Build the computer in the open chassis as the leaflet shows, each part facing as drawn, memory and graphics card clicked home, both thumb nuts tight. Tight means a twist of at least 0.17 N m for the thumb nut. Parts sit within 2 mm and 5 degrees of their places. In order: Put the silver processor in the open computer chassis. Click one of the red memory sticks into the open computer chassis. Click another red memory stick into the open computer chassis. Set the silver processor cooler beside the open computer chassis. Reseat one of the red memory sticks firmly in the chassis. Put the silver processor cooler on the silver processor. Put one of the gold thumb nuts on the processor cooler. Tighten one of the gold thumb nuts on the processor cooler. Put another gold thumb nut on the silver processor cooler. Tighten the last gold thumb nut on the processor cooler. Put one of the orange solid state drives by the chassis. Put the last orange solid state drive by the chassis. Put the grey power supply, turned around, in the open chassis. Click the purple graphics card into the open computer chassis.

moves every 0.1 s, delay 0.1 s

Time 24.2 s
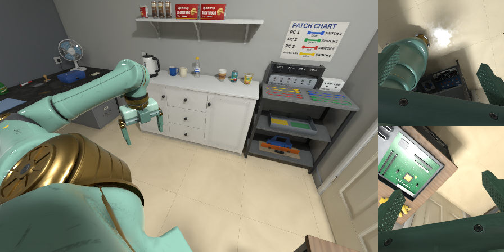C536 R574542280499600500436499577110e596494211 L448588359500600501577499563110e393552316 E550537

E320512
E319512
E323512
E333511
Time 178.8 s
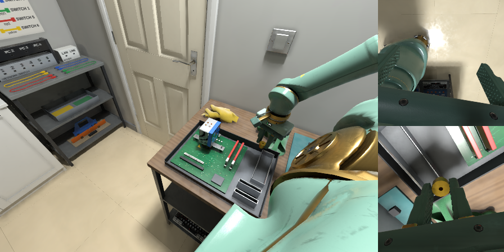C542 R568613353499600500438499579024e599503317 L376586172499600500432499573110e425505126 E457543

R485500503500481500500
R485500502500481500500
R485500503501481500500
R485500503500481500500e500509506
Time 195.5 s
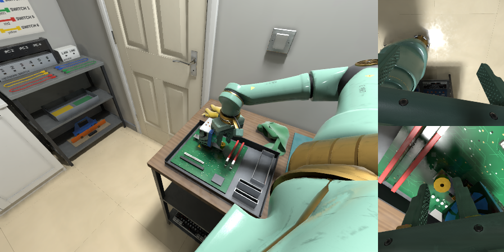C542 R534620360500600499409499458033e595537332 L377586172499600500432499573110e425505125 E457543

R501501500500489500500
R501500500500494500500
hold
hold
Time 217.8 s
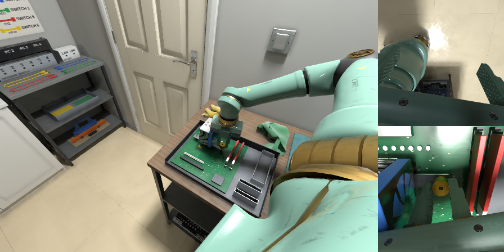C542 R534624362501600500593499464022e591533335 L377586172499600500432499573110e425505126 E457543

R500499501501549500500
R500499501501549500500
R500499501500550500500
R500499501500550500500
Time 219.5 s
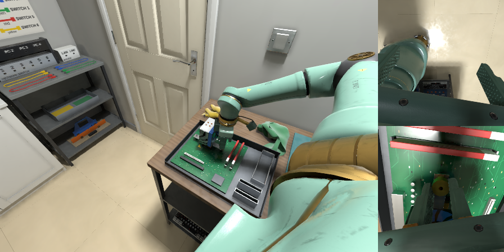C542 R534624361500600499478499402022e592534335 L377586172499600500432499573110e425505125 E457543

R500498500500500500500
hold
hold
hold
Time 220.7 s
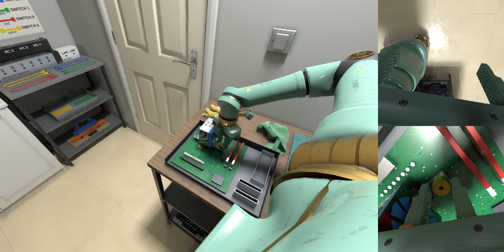C542 R534624362500600500555500417029e592534335 L377586172499600500432499573110e425505125 E457543

R501500499500445500500
R500499500500446500500
R500499500500445500500e499498499
R500499500500444500500
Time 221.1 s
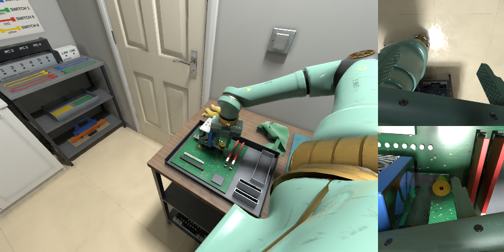C542 R534624362501600500598499481029e591533335 L377586172499600500432499573110e425505125 E457543

R500500500500445500500
R500500500500445500500e499497500
R500500500500445500500
R500500500500444500500
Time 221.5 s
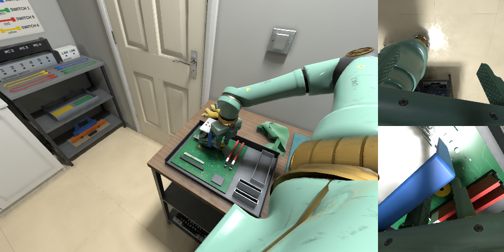C542 R533624362500600500582499558029e591532336 L377586172499600500432499573110e425505125 E457543

R500499500500445500500e499497501
R501499500500445500500
R501499500500445500500
R500500500500444500500
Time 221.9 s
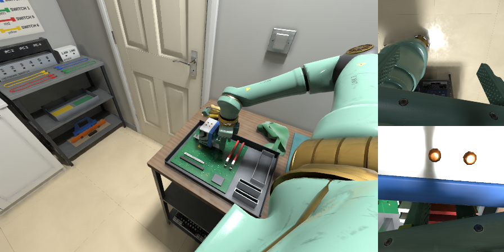C542 R533624362500600501516499599029e590531336 L377586172499600500432499573110e425505125 E457543

R500500500500444500500
R500500500500445500500e496492502
R500499500500445500500
R501499499500445500500
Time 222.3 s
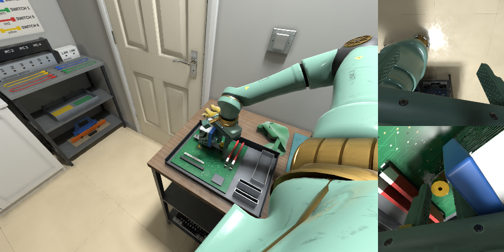C542 R533624361500600501440499580029e588527337 L377586172499600500432499573110e425505125 E457543

R501499500500445500500
R500500500500445500500
R500500500500445499500e493491503
R500499500500445499500
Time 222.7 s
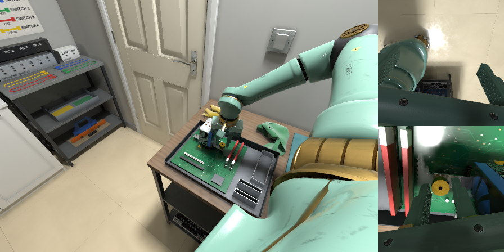C542 R533624361499600501401499512029e585522338 L377586172499600500432499573110e425505125 E457543

R500499500499445500500
R500499499499448500500
R500500499500467500500
R500499500
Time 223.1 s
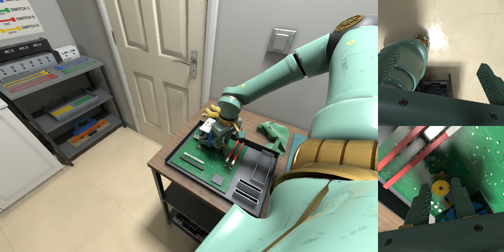C542 R534624361500600499419499441029e582519339 L376586172499600500432499573110e425505125 E457543

hold
R501500500500500500500
hold
R500500500
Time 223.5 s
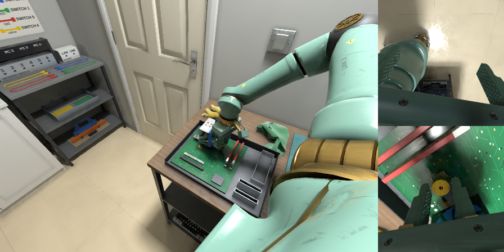C542 R534624361499600500422499438029e581518339 L376586172499600500432499573110e425505125 E457543

R500499500500500500471
R500500500
hold
hold
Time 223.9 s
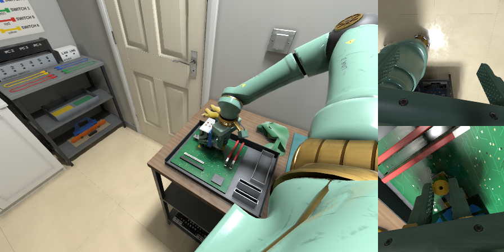C542 R534624361500600500422499438022e581518340 L376586172499600500432499573110e425505125 E457543

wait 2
R500501500500523500500
R500501500500547500500
R500501500500557500500
R500501500500558500500e510514497
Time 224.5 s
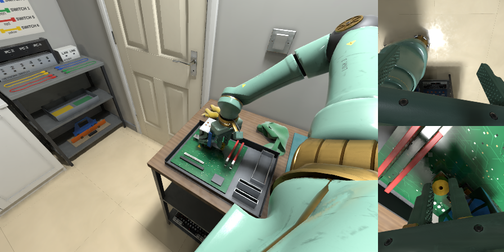C542 R534624361500600500406500465022e582519339 L376586172499600500432499573110e425505126 E457543

R500501499500558501500
R500501499500558501500
R500501499500558501500
R500501499500558501500
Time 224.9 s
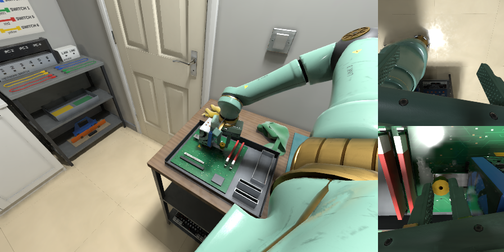C542 R533624361500600500411500545022e586524338 L377586172499600500432499573110e425505125 E457543

R500501499500558500500
R499501500500558500500
R499501500500558501500
R499501500500558501500
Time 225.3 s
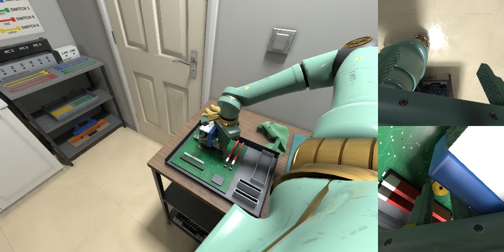C542 R533624362500600501473499596022e588528337 L376586172499600500432499573110e425505126 E457543

R499501500500558501500
R499501500500558501500
R499501500500558500500
R499501500500558500500
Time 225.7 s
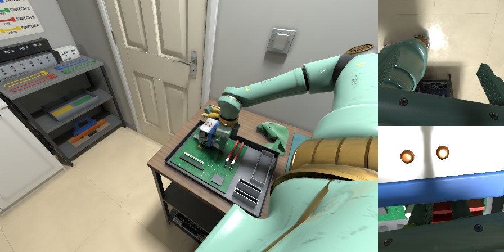C542 R533624362500600501553499585022e590531336 L377586172499600500432499573110e425505126 E457543

R499501501501557500500
R499501501501558501500
R499501501501558501500
R499501501500554501500
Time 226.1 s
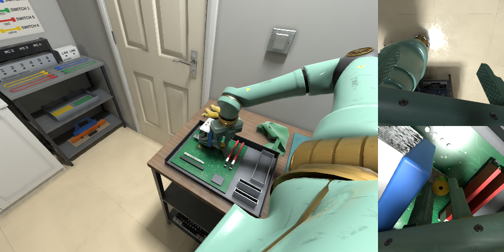C542 R534624362501600500598499517022e591533336 L377586172499600500432499573110e425505126 E457543

R499501501500535500500
R499501501500514500500
hold
hold
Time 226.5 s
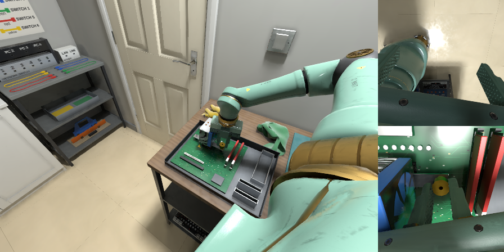C542 R534624362501600500594499467022e591533336 L377586172499600500432499573110e425505126 E457543

R500501501500522501500
R500501501500543501500
R500501501501553500500
R500500501501553500500
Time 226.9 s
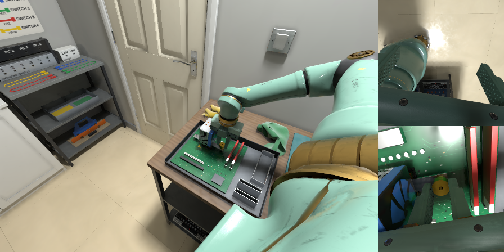C542 R534624362501600499575499433022e591534335 L377586172499600500432499573110e425505126 E457543

R500500501500554500500
R500500501500555501500
R499500501500555500500
R499500501500550500500
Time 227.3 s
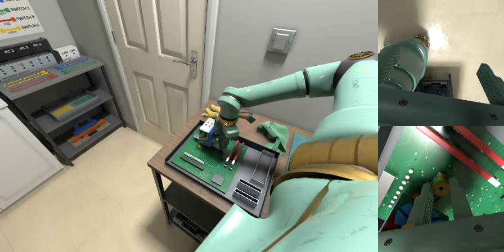C542 R535624361501600499516499401025e592534335 L377586172499600500432499573110e425505125 E457543

R500500501500533500500
hold
hold
hold
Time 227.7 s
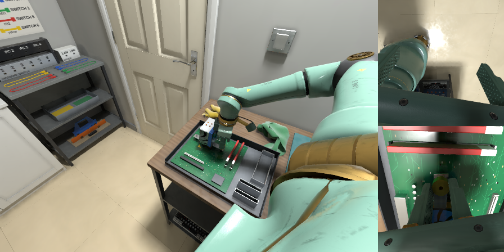C542 R534624361500600499469499405023e592534335 L377586172499600500432499573110e425505125 E457543

R500500501501500500514
R500500501501500500507
R500500500
hold
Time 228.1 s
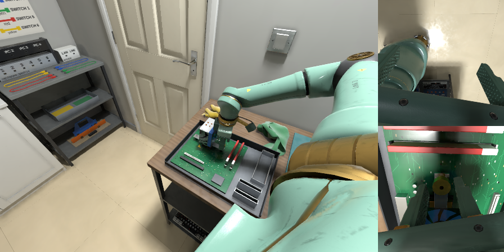C542 R534624361500600500469500405029e592534335 L377586172499600500432499573110e425505125 E457543

hold
hold
R500500500500478500500e501502498
R500500500500456500500
R501500499500446500500
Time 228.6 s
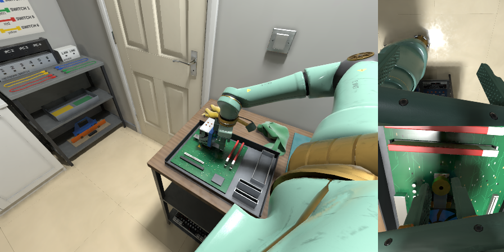C542 R534624361500600500480500402029e592535335 L377586172499600500432499573110e425505125 E457543

R500499500500445500500
R500499500500444500500
R500500500500445499500e499499499
R500500499500445500500
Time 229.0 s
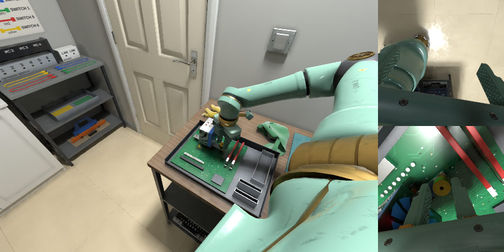C542 R534624362500600500555500417029e592534335 L377586172499600500432499573110e425505125 E457543

R501500499500449500500
R500499500500467500500
R500499500500487500500
hold
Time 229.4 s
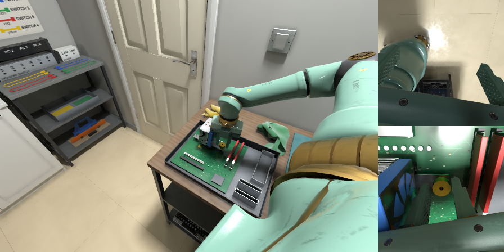C542 R534624362500600500595500470029e592534335 L377586172499600500432499573110e425505125 E457543

hold
R501500499500501500471
hold
hold
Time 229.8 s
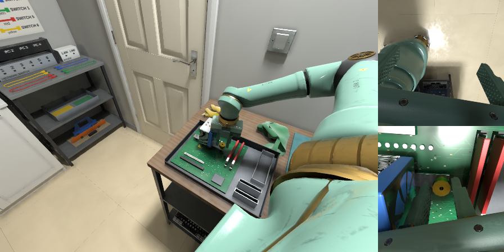C542 R534624362500600500596500472025e592534335 L377586172499600500432499573110e425505125 E457543

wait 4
R500501499
hold
hold
R500501499500510500500
R500501500500520500500
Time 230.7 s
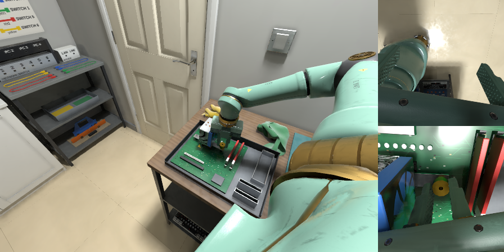C542 R534624362500600500595500470022e592534335 L377586172499600500432499573110e425505125 E457543

R500501500500525500500
R500501500500526500500
R500501500500526500500
R501500500500526500500
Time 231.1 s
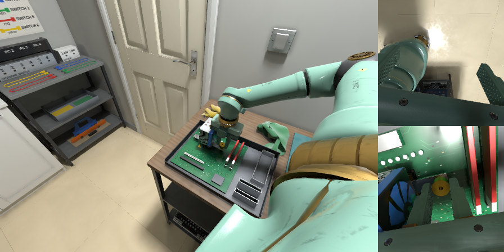C542 R534624362501600500580500440024e592534335 L377586172499600500432499573110e425505125 E457543

R501500501500526500500
R501500500500524500500
R500500500500515500500
hold
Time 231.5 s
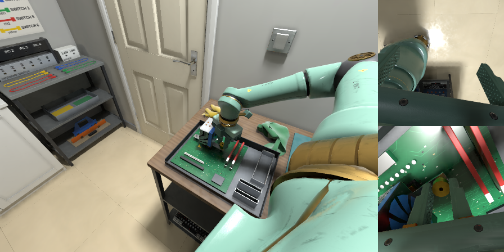C542 R535624362501600500554500416023e592534335 L377586172499600500432499573110e425505125 E457543

hold
R500500500500499500515
R500500500500499500506
hold
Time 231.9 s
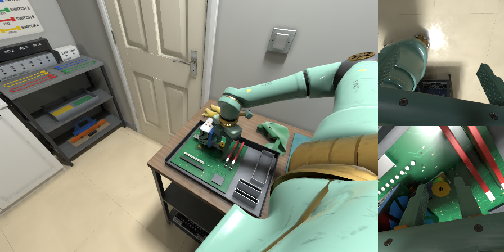C542 R535624362501600500553500415037e592534335 L377586172499600500432499573110e425505125 E457543

R500500500
hold
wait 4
Re496493504
Re491482506 Le499500500
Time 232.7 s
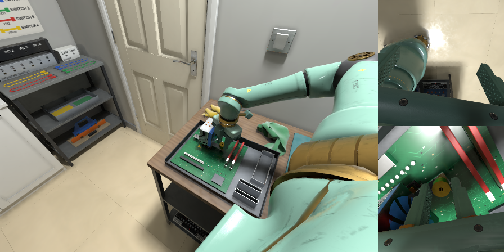C542 R535624362501600500554500416029e592534335 L377586172499600500432499573110e425505125 E457543

Re485474508
R500500500e481468509
Re475465510
Re470465510
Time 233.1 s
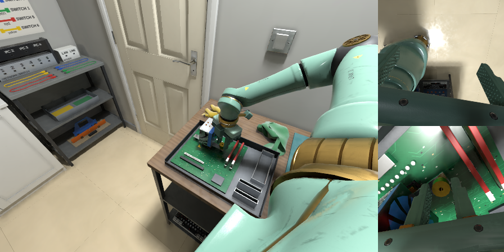C542 R535624362500600500554500416029e586525338 L377586172499600500432499573110e425505125 E457543

Re467469509
Re466470507
Re463473506
Re465480505
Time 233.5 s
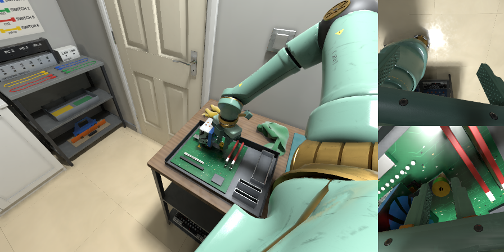C542 R535624362501600500554500416029e573511342 L377586172499600500432499573110e425505125 E457543

Re479487502
hold
hold
hold
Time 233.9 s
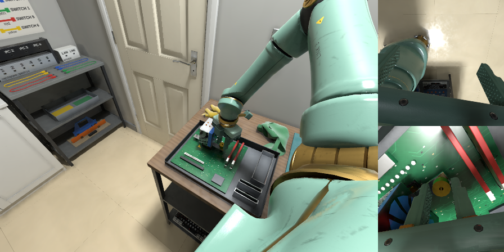C542 R535624362501600500553500416029e564506343 L377586172499600500432499573110e425505125 E457543

hold
R501491499
R504483499500501500503
R512475498500504500500
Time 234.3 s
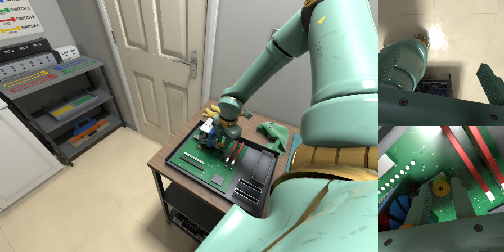C542 R535623362501600500554500416029e564505342 L377586172499600500432499573110e425505125 E457543

R521473496500506500503
R528474495499508500500
R533477495499509500500
R536484494500509500500
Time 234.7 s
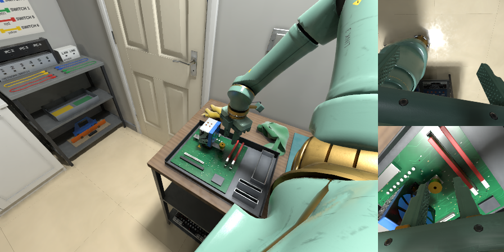C542 R542613360500600500547500412035e573497335 L377586172499600500432499573110e425505125 E457543

R538492492500510499500
R540497491500510499500
R541499492499510499500
R542500493499510500500
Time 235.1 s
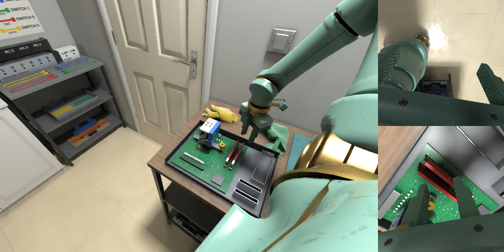C542 R558608357500600500534500406035e581492326 L377586172499600500432499573110e425505125 E457543

R541500494500510500500
R540499493500510499500
R540498492500510499500
R540498492500510499500
